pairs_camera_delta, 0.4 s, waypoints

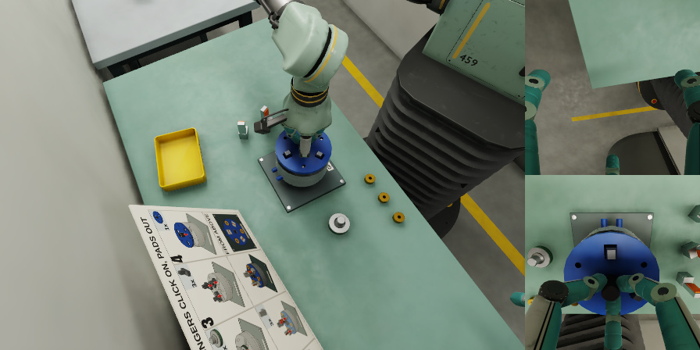R 85 -69 637, 6 43 90, 6 -90 43, 12, tips 0 -16 146, 10 7 146, -12 8 146. L 414 219 391, 6 43 90, -73 -60 34, 142, tips 0 82 147, 71 -41 147, -71 -41 147. Base. Camera 689, -6 -43 -90

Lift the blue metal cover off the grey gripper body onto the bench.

R: position x=-1 y=-10 z=-21 rotation rx=+0.0 ry=+0.0 rz=-0.1 grip=+15 thumb thumb_x=+0 thumb_y=+30 thumb_z=-19 index index_x=-32 index_y=-21 index_z=-29 middle middle_x=+33 middle_y=-21 middle_z=-30 | L: position x=+0 y=+0 z=+0 | base forward=+0 left=+0 turn_left=+0.0
